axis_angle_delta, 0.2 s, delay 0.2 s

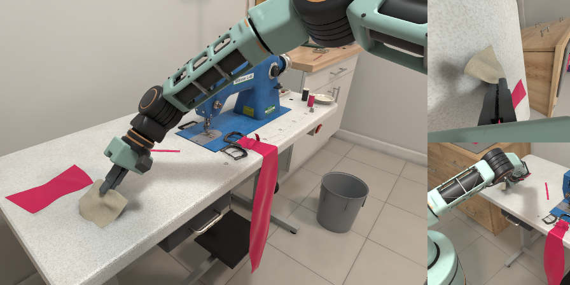R 717 200 32, 9 70 -71, 9 70 70, 2. Camera 237 392 425, 57 -66 -48, -75 -66 2

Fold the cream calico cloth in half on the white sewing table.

position: -0.2 -2.0 -2.7; rotation: -0.96 0.19 -0.19 0.1; gripper: 0.0
